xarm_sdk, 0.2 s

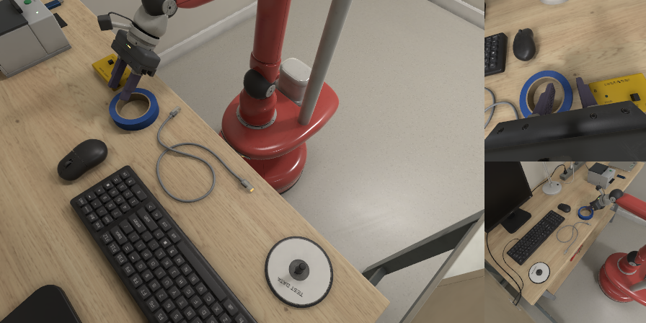R 522 -27 904, 70 0 -71, 0 -100 0, 42. Camera 652 537 1455, -34 -35 -87, -74 67 2
arm.set_servo_cartesian([521.8, -26.6, 904.4, -179.8, -44.7, -0.2])
arm.set_gripper_position(324)

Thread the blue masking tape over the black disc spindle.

arm.set_servo_cartesian([522.4, -25.8, 898.9, -179.8, -44.7, -0.2])
